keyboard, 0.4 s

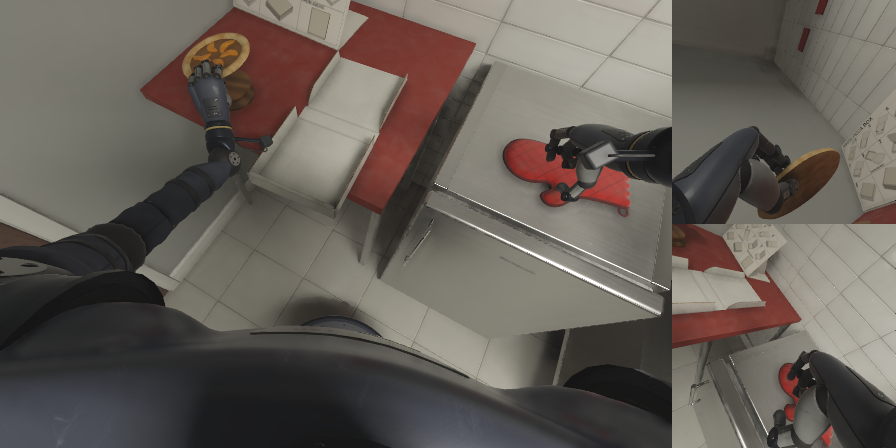R 370 437 286, 0 100 0, 1 0 100, 28, tips 16 17 106, 16 77 108, 6 44 74, -10 40 66, -21 39 60. L -280 504 624, -18 15 97, 3 99 -15, 7, tips 17 -29 123, 21 -51 126, 4 -49 124, -13 -47 121, -27 -49 109. Base. Head 11 66. Camera 1498, 0 91 41, 100 0 0

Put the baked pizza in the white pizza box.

L> a2 r15 s15 x7
